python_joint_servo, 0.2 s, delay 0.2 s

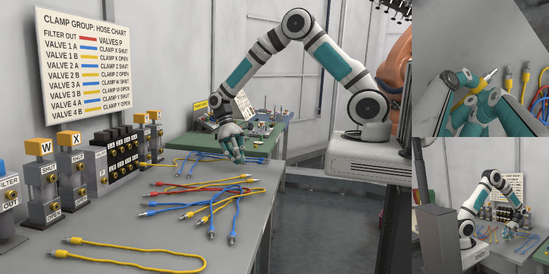R joints 4 36 102 12 69 -91, 488 19 44, -43 22 -87, 20 97 14, 15, tips 0 -16 145, -20 7 93, 12 17 146, -4 8 147, 12 4 124. Torso joints 670. Base. Camera 123 1132 393, 40 -89 -22, -91 -42 1
arm.servo_j([0.068, 0.627, 1.786, 0.203, 1.207, -1.589])
arm.gripper.move(0.015)
arm.move_thumb(0.000, -0.016, 0.145)
arm.move_index(-0.020, 0.007, 0.093)
arm.move_middle(0.012, 0.017, 0.146)
arm.move_ring(-0.004, 0.008, 0.147)
arm.move_little(0.012, 0.004, 0.124)
torso.move(0.670)
base.move(0.000, 0.000, 0.000)

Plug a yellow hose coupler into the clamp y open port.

arm.servo_j([0.084, 0.574, 1.805, 0.322, 1.173, -1.397])
arm.gripper.move(0.000)
arm.move_thumb(0.000, -0.005, 0.139)
arm.move_index(-0.020, 0.007, 0.094)
arm.move_ring(0.000, -0.007, 0.138)
arm.move_little(0.013, 0.004, 0.124)
